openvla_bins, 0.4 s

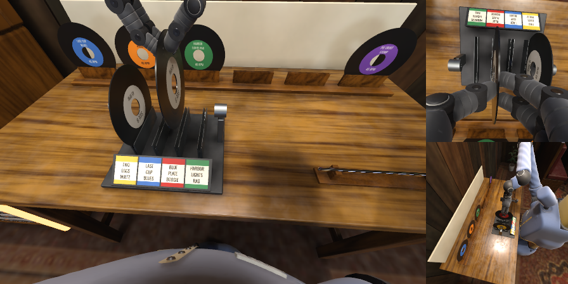R -76 -161 253, -5 64 77, -100 -8 0, 0, tips 0 -10 175, 15 9 177, -15 9 177. Base. Head 8 50. Camera 1116, 0 -64 -77

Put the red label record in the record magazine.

128 130 131 128 127 129 0 128 128 128 128 128 128 128 128 128 128 128 128 128 128
